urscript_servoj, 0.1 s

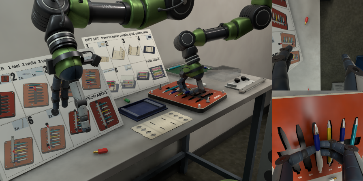R joints -63 14 68 26 -99 60, 258 181 24, 16 -3 -99, 99 6 16, 6, tips 0 -11 129, 12 11 131, -12 12 130. L joints 80 38 56 -40 -95 -90, 120 828 187, 0 0 -100, -99 13 0, 126, tips 0 75 145, 12 -74 147, -12 -74 147. Torso joints 816. Base. Camera -395 1100 449, 69 -64 -34, -68 -73 -1
servoj([-1.0970, 0.2447, 1.1811, 0.4460, -1.7293, 1.0535]) # right
rq_move(244) # right
set_thumb([0.000, -0.011, 0.129]) # right
set_index([0.012, 0.011, 0.131]) # right
set_middle([-0.012, 0.012, 0.130]) # right
servoj([1.3890, 0.6625, 0.9798, -0.7010, -1.6566, -1.5775]) # left
rq_move(0) # left
set_thumb([0.000, 0.075, 0.145]) # left
set_index([0.012, -0.074, 0.147]) # left
set_middle([-0.012, -0.074, 0.147]) # left
set_torso([0.816])
set_base([0.000, 0.000, 0.0000])

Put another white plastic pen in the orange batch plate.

servoj([-1.0971, 0.2446, 1.1781, 0.4456, -1.7275, 1.0527]) # right
rq_move(251) # right
set_thumb([0.000, -0.010, 0.129]) # right
set_index([0.012, 0.009, 0.129]) # right
set_middle([-0.012, 0.010, 0.129]) # right
